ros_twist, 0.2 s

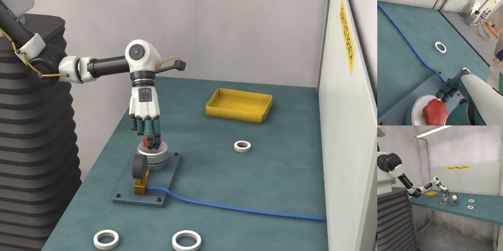R 540 -267 947, 0 0 -100, 35 -94 0, 56, tips 15 11 124, 24 82 125, 7 82 125, -10 40 66, -21 39 59. Base. Camera 925 -1488 1679, -20 86 -48, 97 23 0

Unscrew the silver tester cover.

twist: {linear: {x: 0.000, y: -0.002, z: -0.001}, angular: {x: 0.00, y: 0.00, z: 0.00}}
gripper: {position: 0.033}
thumb: {thumb_x: 0.000, thumb_y: 0.030, thumb_z: 0.000}
index: {index_x: 0.000, index_y: -0.035, index_z: 0.000}
middle: {middle_x: 0.000, middle_y: -0.035, middle_z: 0.000}
ring: {ring_x: 0.000, ring_y: 0.000, ring_z: 0.000}
little: {little_x: 0.000, little_y: 0.000, little_z: 0.000}
cmd_vel: {linear: {x: 0.000, y: 0.000}, angular: {z: 0.00}}
